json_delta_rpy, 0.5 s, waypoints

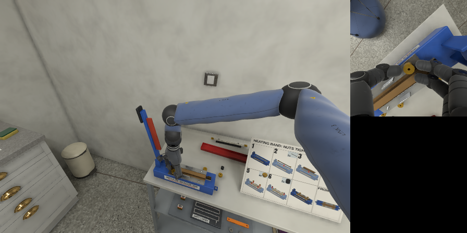R 651 103 84, 1 0 -100, 82 57 0, 25, tips 0 -25 159, 15 23 160, -15 23 160. Camera 146 11 764, 83 14 -54, 16 -99 0

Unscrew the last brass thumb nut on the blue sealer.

{"arm": {"position": {"x": 0.0, "y": 0.1, "z": -0.2}, "rotation": {"roll": 0.0, "pitch": 0.0, "yaw": 0.2}, "grip": 0.07, "thumb": {"thumb_x": 0.0, "thumb_y": 7.4, "thumb_z": 0.0}, "index": {"index_x": 0.0, "index_y": -8.1, "index_z": 0.0}, "middle": {"middle_x": 0.0, "middle_y": -9.7, "middle_z": 0.1}}}
